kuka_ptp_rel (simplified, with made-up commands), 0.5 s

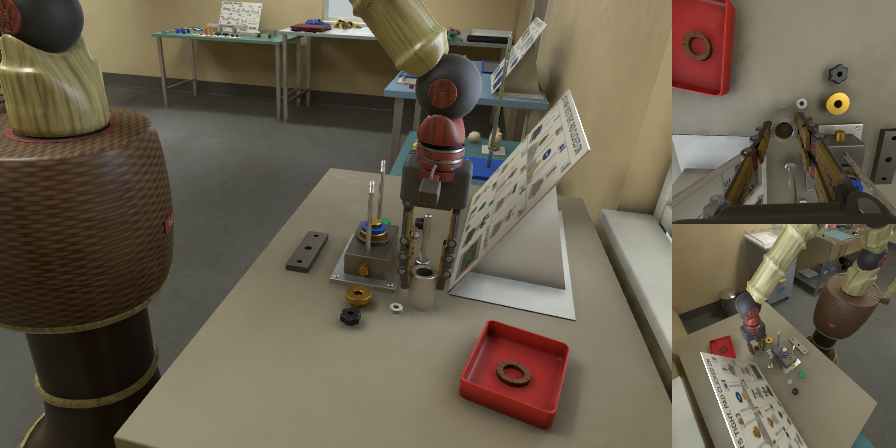R joints 23 38 29 70 0 43 -96, 659 -260 857, 0 0 -100, -96 28 0, 38. Torso joints 256. Base. Camera 495 -913 1263, 4 89 -44, 100 -3 3

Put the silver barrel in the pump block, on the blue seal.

PTP_REL {A1 -0.67, A2 -3.47, A3 -0.74, A4 1.71, A5 -0.03, A6 2.44, A7 0.69}
GRIP(27.7)
